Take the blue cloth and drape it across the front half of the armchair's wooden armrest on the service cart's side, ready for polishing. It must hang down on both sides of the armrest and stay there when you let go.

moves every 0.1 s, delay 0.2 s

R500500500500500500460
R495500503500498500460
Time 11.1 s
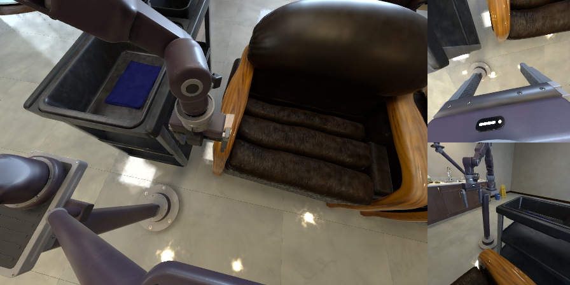C568 R490601292500600500598500479110e438499290

R488500509500496500460
R476500519500492500500
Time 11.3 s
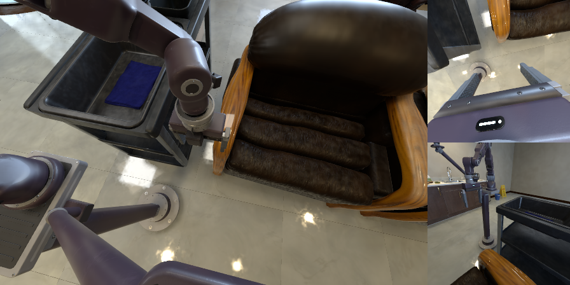C568 R490601292500600500598500479110e438499290

R464500529500487500500
R455500535500484500471
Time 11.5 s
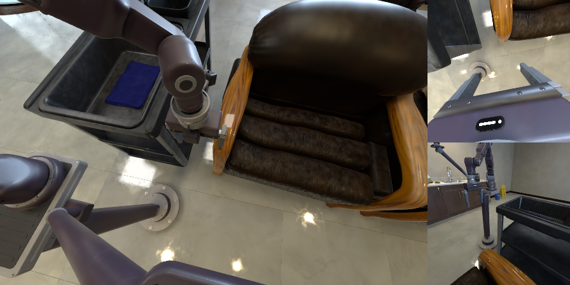C568 R487601295501600500598499483100e437498291

R452500537500483501500
R453500536500484501500
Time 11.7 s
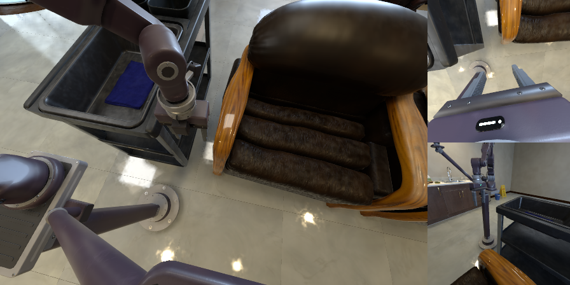C568 R479601301501600500600499492070e432496293

R453500536500484501500
R453500537500483501500
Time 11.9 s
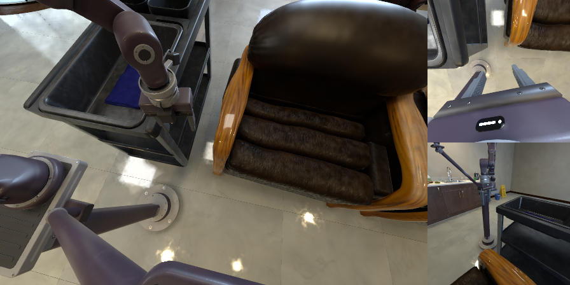C568 R469601308501600500600499504070e426493296

R452500537500483501500
R453500537500483501500
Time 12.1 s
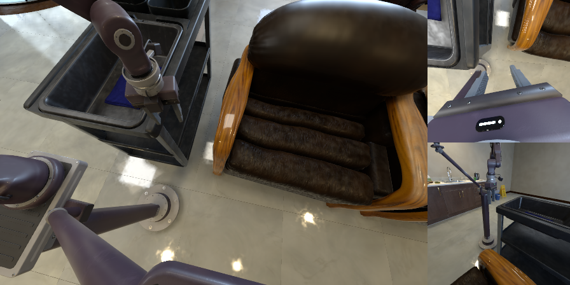C568 R460601316501600500599499515060e420491299

R452500537500484501500
R452500538501483501500
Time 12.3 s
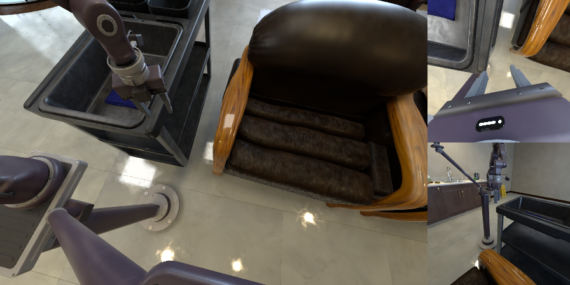C568 R451601323501600500596499527060e415489301

R453500537501483501500
R452500538501483501500
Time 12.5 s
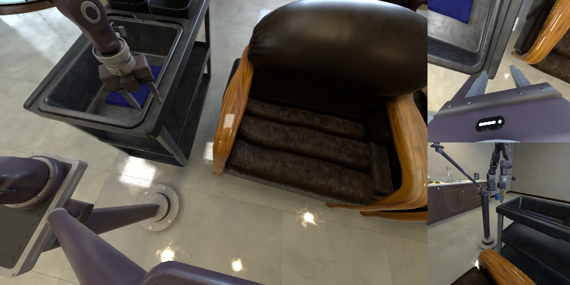C568 R441601330501600499593499537060e409489304

R453500537500484501500
R452500537500484501500
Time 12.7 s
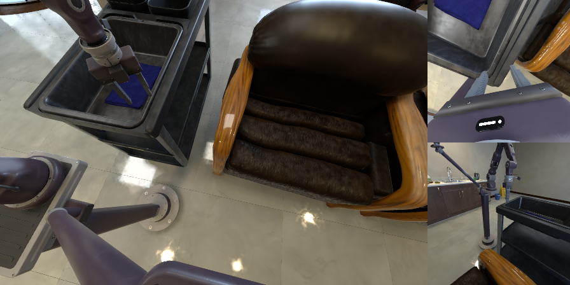C568 R432601338501600500587499548060e404489306

R452500538500483501500
R453502538501483501500
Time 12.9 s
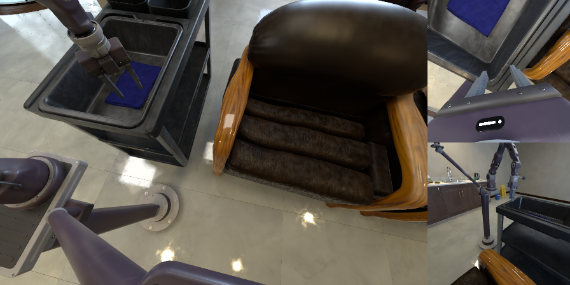C568 R422601345501600500582500558060e400489309

R453505537501482501500
R454512536501482501500
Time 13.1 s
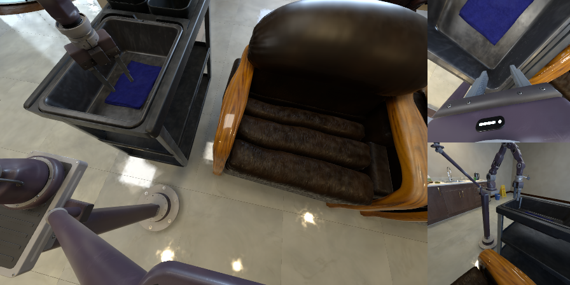C568 R413601353501600499574500567060e396490312

R455520535501481500500
R460529532501481500500
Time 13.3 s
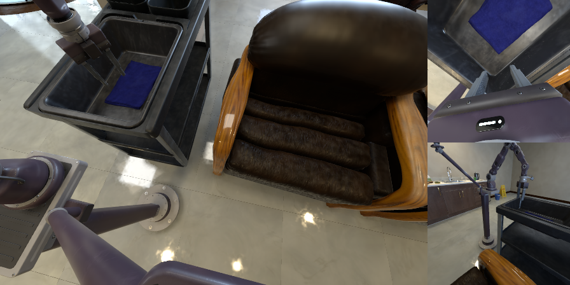C568 R403603360500600499565500576060e392492315

R465537529501481501500
R471545525501481501500
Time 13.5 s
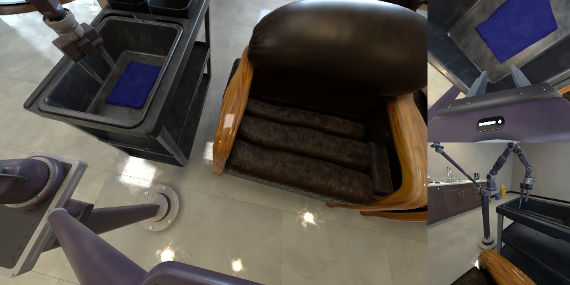C568 R394607367501600499555500584060e388496321

R476550520501482501500
R483546515501485501500
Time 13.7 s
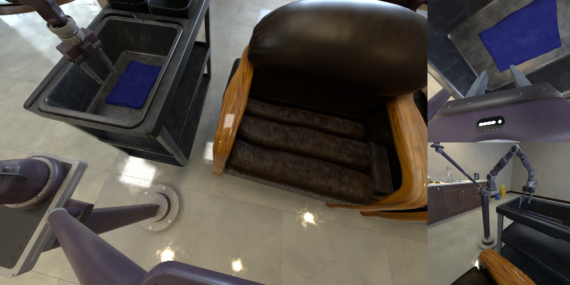C568 R388615372500600499543501590060e386502327

R488535510501489500500
R495521506501494500500
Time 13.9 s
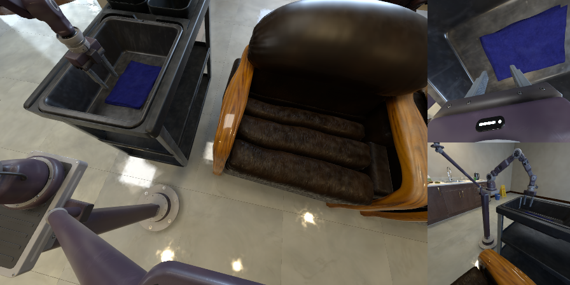C568 R383625376500600499532501595060e384510333

R499509503
hold
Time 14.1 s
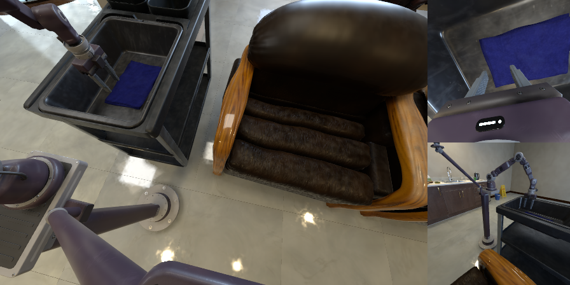C568 R381631377500600499525501597060e382516337

R500500500
hold
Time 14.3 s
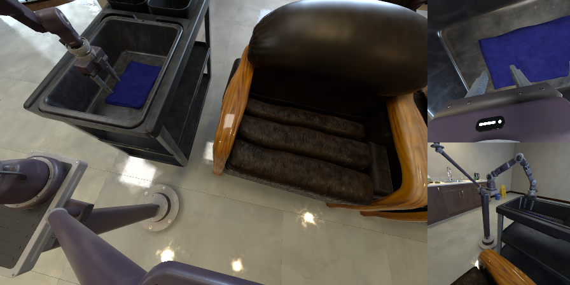C568 R381632378500600500525500597060e382518338

R501502500
R503509501
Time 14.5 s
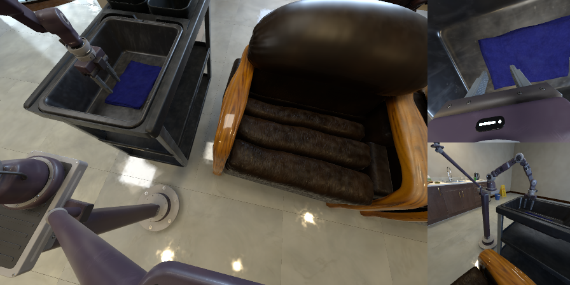C568 R381632378500600500525500597060e382517338

R505520501
R507533502
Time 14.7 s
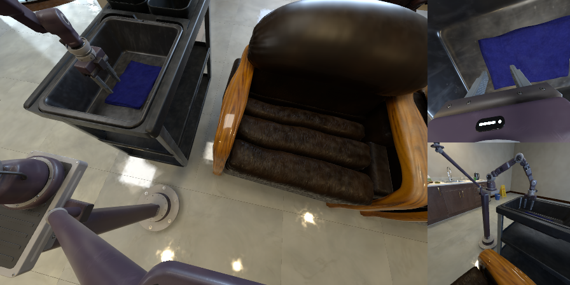C568 R381633378500600500525500597060e382518338

R508540502500501500500
R506537502
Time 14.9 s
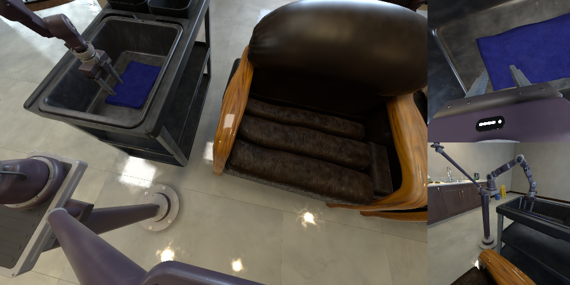C568 R382638378500600500525500597060e382520339

R504529501
R501522500501500500500
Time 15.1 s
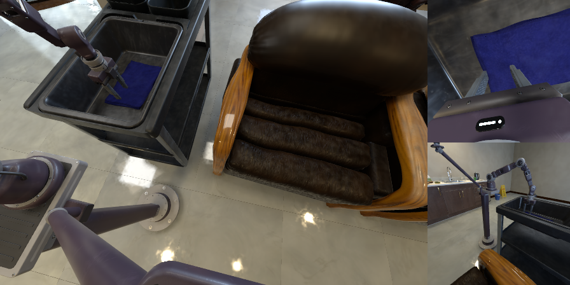C568 R384646378500600499526501597060e383526342

R500517500
R500509500
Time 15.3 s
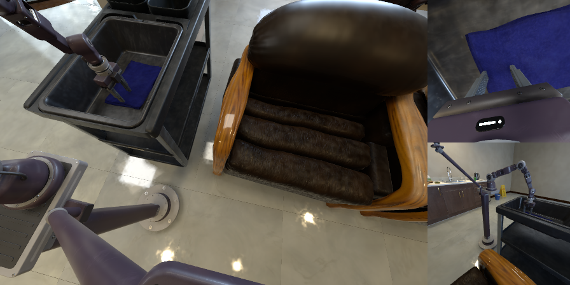C568 R384651379500600499526501597060e383531344

R500504500
hold
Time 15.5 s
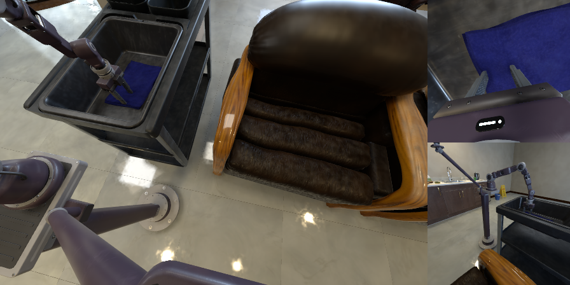C568 R384654379500600500526500597060e383534345

hold
R500503500500500500490
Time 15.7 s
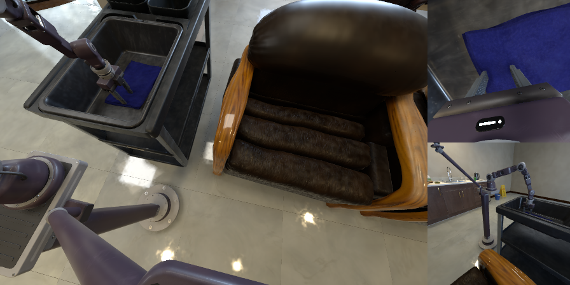C568 R384654379500600500526500597060e383534345

R500504501500500500490
R500504501500500500490
R500504500
R500504499500500500490
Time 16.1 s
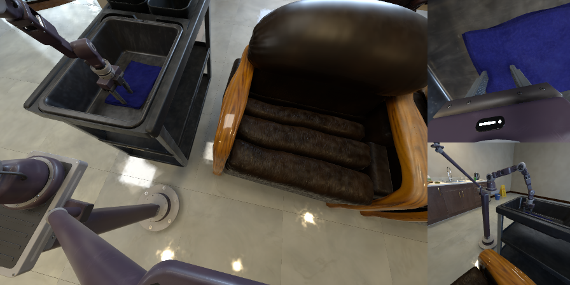C568 R384654379500600500526500597058e383534345

R500504499500500500490
R500504499500500500490
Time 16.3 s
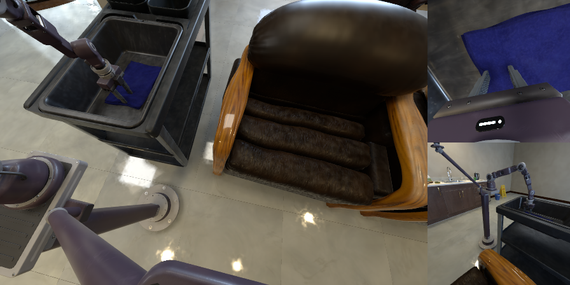C568 R384654379500600500526500597047e383534345

R500504499500500500490
R500504499500500500490
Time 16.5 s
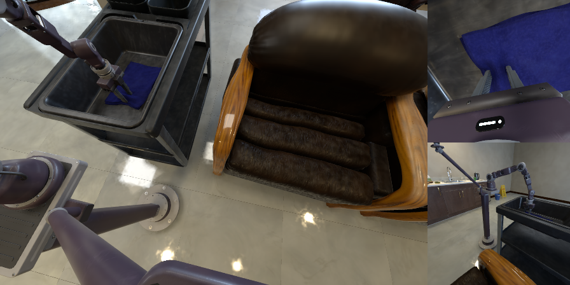C568 R384654379500600500526500597041e383534345

R500504499500500500490
R500504499500500500490
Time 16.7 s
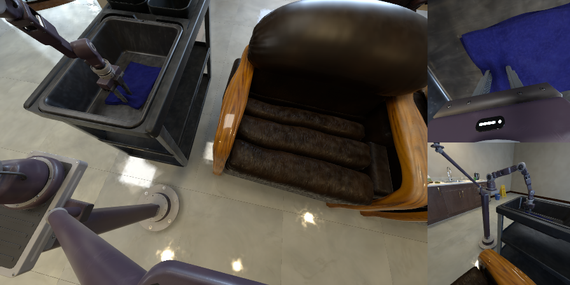C568 R384654379500600500526500597032e382534345

R500504499499500500490
R499504499499500500490
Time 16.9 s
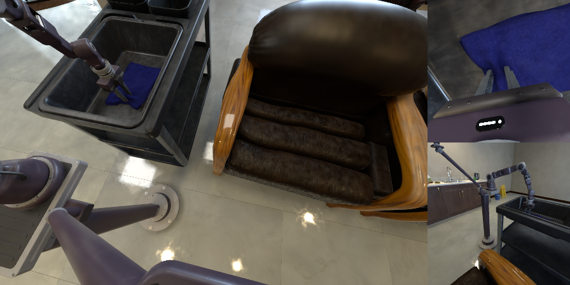C568 R384654379500600501526499597028e382534345

R499504499500500500490
R500504499500500500490
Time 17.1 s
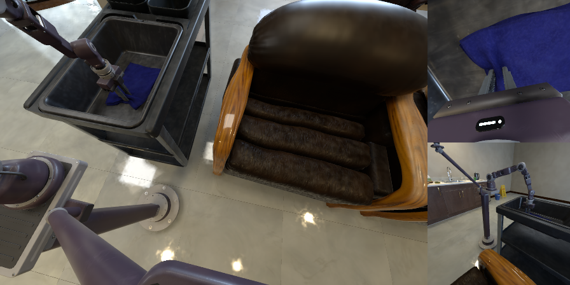C568 R385654379500600500526500597022e383534345

hold
hold
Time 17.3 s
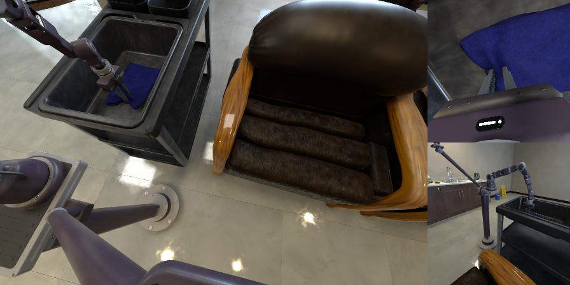C568 R384654379500600500526500597022e382534345

R499504499500500500493
R499504499500500500493
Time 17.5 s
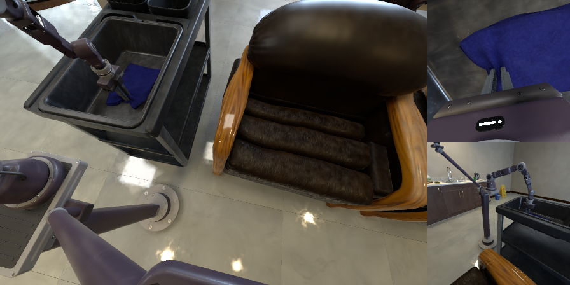C568 R385654379500600500526500597014e383534345

R499504499500500500493
R500504499500500500495
R500503499500500500495
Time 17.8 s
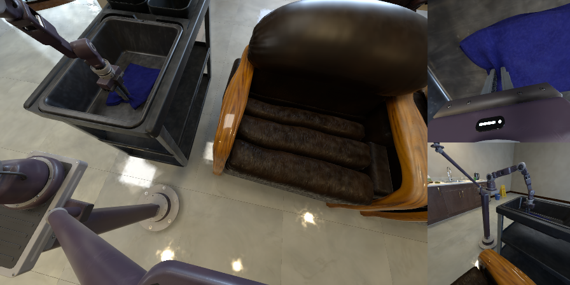C568 R384654379500600500526500597010e382534345

R500495499499500500495
R500484500
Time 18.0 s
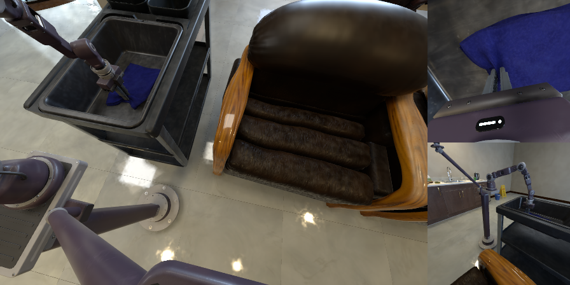C568 R384654379500600501526499597010e382534345

R500467502e501475491
R501452503e502465486
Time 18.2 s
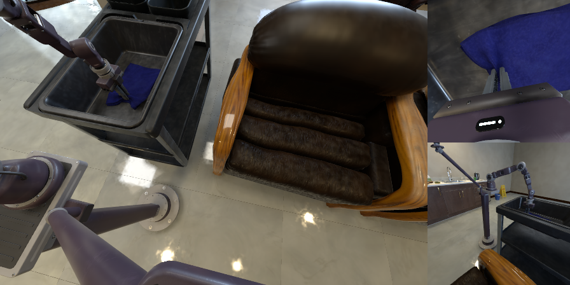C568 R385652379500600500526500597009e382534345

R501444503
R501441503
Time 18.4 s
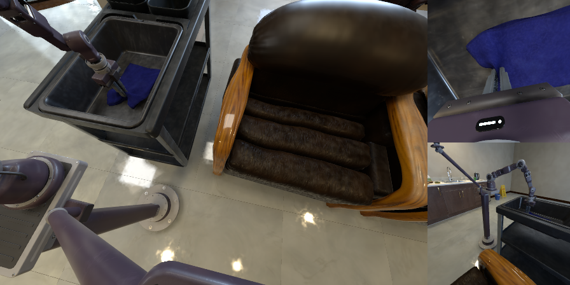C568 R385645379500600500526500597009e383529343

R501441504
R500442504
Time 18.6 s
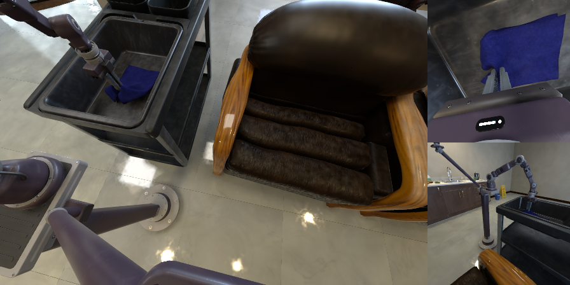C568 R385634380500600500526499597009e383521340

R501441504
R501440504
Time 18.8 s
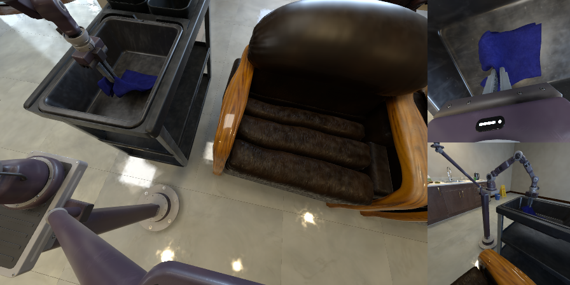C568 R385622381500600500526500597009e384514336

R501441504
R502442503
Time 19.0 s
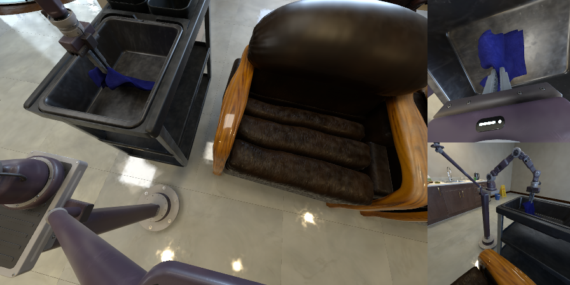C568 R385610382500600500526500597009e385508332

R506442502500502500500
R511443501500504500500
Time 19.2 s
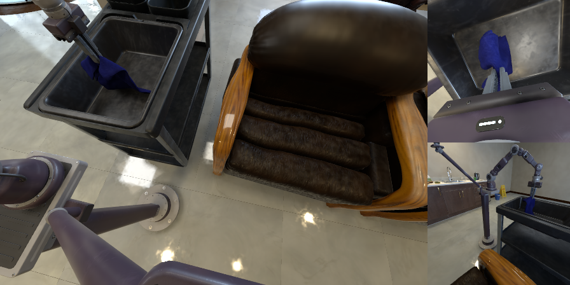C568 R385599382500600500526500597009e386504328

R519445499499506500500
R527448496499508500500
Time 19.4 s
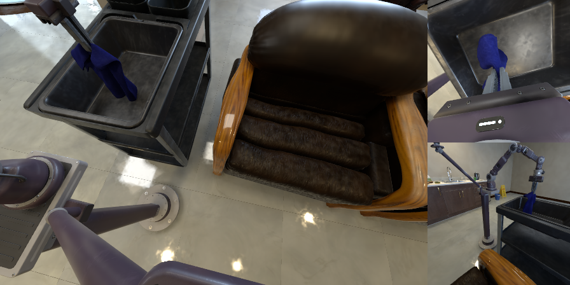C568 R387587383500600501527499596009e387500324

R533453494499510500500
R536458493500511500500
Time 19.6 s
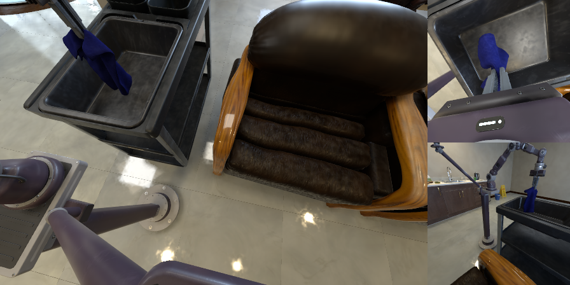C568 R391576382500600500531500595009e389497321

R531468494500510500500
R522479496500507500500
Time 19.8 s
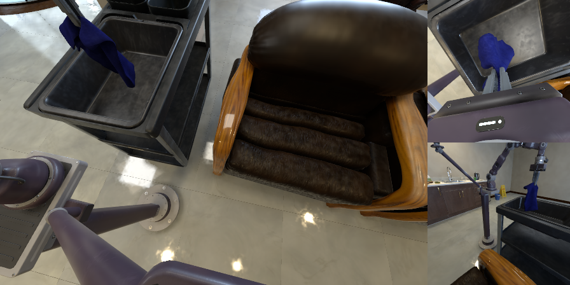C568 R398567381500600500538500592009e391495319

R511490498499504500500
hold
